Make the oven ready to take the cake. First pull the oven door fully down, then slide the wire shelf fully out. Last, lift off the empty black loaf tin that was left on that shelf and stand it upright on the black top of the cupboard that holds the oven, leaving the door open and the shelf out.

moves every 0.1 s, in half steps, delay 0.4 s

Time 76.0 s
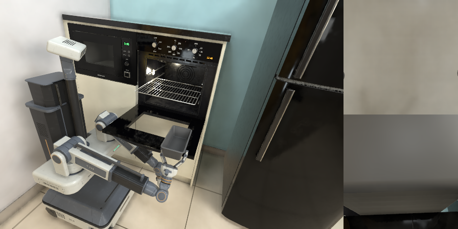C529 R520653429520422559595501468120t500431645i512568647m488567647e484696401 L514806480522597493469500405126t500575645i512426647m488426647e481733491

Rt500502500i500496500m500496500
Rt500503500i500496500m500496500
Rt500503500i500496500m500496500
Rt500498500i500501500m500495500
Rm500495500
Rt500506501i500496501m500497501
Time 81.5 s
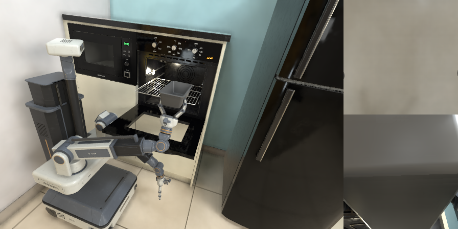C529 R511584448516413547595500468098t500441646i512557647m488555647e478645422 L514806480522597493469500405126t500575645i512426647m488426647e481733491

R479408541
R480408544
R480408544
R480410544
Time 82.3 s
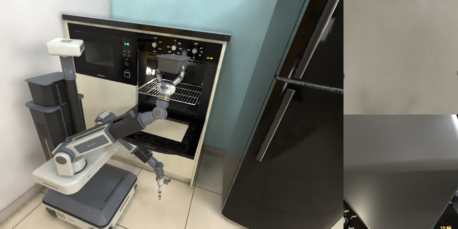C529 R505547466516414548595500468098t500441646i512557647m488555647e474615436 L514806480522597493469500405126t500575645i512426647m488426647e481733491

R481408542
R481410542
R482418540503500499500
R484424534504500499500
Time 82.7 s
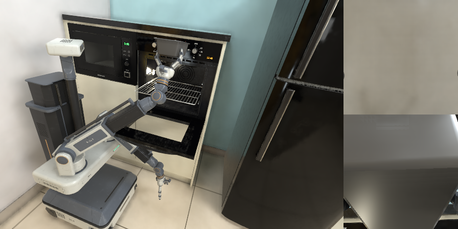C529 R501529475516414548595500468098t500441646i512557647m488555647e472599444 L514806480522597493469500405126t500575645i512426647m488426647e481733491

R485434531
R486442527503500499500
R488450521503500499500
R489456519504500499500
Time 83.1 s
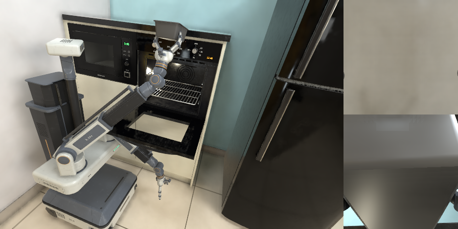C529 R498512484516413547595500468098t500441646i512556647m488555647e470583451 L514806480522597493469500405126t500575645i512426647m488426647e481733491

R492462516
R491466514503500499500
R495478509503500499500
hold
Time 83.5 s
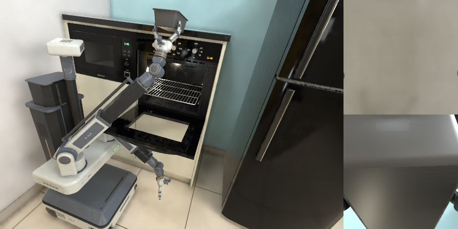C529 R496501489516413546595501468098t500441646i512556647m488555647e469573457 L514806480522597493469500405126t500575645i512426647m488426647e481733491

R498496499
hold
hold
hold
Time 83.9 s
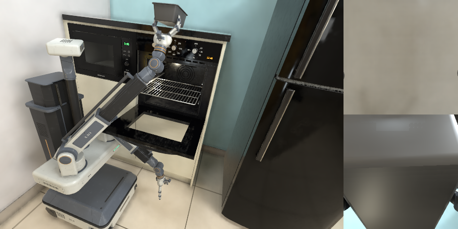C529 R495496491516412545595501468098t500441646i512556647m488555647e469568460 L514806480522597493469500405126t500575645i512426647m488426647e481733491

R496496499
hold
hold
R498496499
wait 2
R494492500505500498500
R490488499510498497500
R484484503512498496500
R481482512514498496500
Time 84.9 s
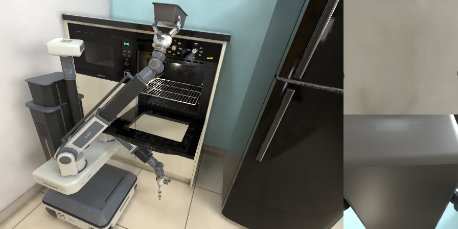C529 R495496491516412545595501468098t500441646i512556647m488555647e469568460 L514806480522597493469500405126t500575645i512426647m488426647e481733491

R472480537515496495500
R464482559512496496500
R461488575510498497500
R459492579505498498500
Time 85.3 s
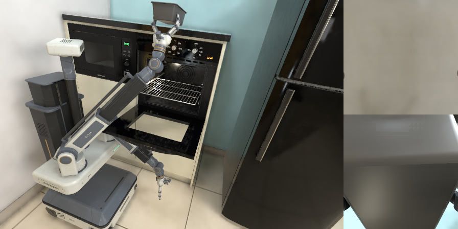C529 R493494491514409540595501469098t500441646i512556647m488555647e468568462 L514806480522597493469500405126t500575645i512426647m488426647e481733491

R459494581
R457494578
R454494577
R452496574500498500500
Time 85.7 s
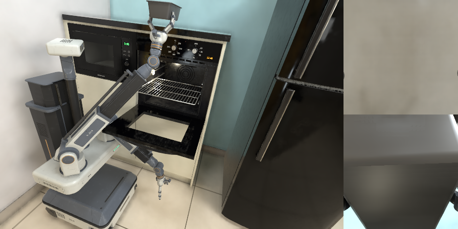C529 R486492504511406533596501471098t500441646i512556647m488555647e465567475 L514806480522597493469500405126t500575645i512426647m488426647e481733491

R452498576497498501500
R452500576496500501500
R450500576496500501500
R451500574496500501500
